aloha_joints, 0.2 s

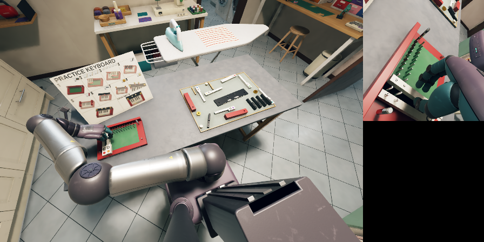R joints -83 72 -65 53 32 108 124, 375 422 66, -8 -1 -100, -2 -100 1, 15, tips 14 31 124, 24 60 125, 7 61 125, -10 43 57, -22 42 51. Torso joints 578. Base. Head -20 60. Camera 4 133 666, 47 -18 -87, -35 -94 0
[-1.456, 1.254, -1.130, 0.932, 0.561, 1.880, 2.158, 0.15, 0.014, 0.031, 0.124, 0.024, 0.060, 0.125, 0.007, 0.061, 0.125, -0.010, 0.043, 0.057, -0.022, 0.042, 0.051, 0.578, 0.000, 0.000, 0.000, -0.355, 1.048]

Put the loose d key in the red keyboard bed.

[-1.393, 1.262, -1.103, 0.841, 0.573, 1.938, 2.140, 0.17, 0.014, 0.031, 0.124, 0.024, 0.062, 0.125, 0.007, 0.062, 0.125, -0.010, 0.041, 0.060, -0.022, 0.041, 0.054, 0.578, 0.000, 0.000, 0.000, -0.355, 1.048]
